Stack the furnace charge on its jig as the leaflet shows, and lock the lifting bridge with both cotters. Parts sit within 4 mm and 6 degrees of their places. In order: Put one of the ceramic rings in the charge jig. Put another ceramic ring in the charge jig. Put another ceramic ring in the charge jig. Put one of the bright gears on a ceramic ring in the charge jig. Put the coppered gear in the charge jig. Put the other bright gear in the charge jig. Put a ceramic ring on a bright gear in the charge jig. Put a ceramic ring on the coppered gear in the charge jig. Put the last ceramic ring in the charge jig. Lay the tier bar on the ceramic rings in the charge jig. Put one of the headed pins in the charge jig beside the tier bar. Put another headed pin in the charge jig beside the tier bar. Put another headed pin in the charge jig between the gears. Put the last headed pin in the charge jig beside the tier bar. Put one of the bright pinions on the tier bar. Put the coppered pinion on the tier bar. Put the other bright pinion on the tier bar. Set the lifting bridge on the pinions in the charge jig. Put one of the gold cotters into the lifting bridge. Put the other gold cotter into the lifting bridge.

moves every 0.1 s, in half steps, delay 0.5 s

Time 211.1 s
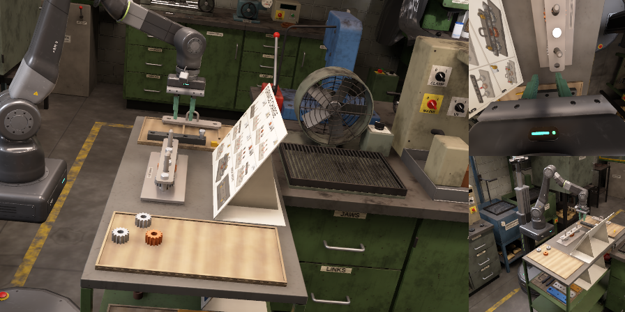C523 R480644643500600499400500495035e404541621

R525532558
R519532547
R510530536
R506526519
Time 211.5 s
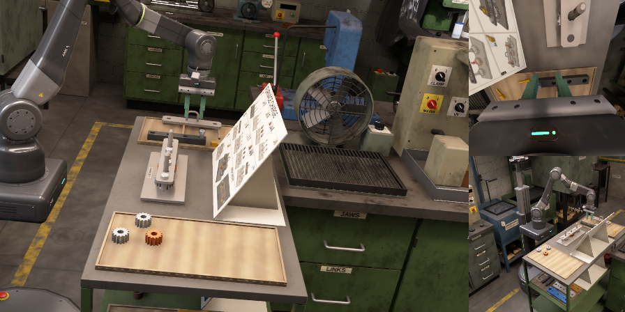C523 R488649661500600499400500495035e413547632

R504522508
R500516500
R499508497
R499502497
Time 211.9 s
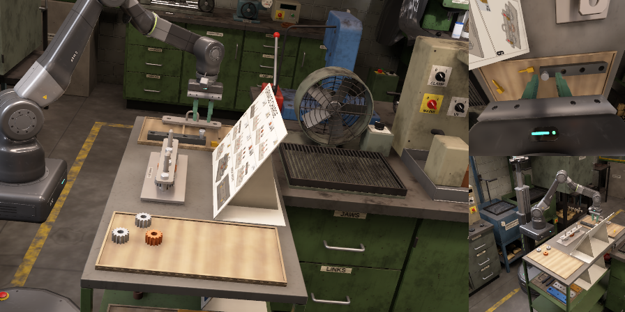C523 R493657673500600499400500495035e420554640

hold
hold
hold
hold
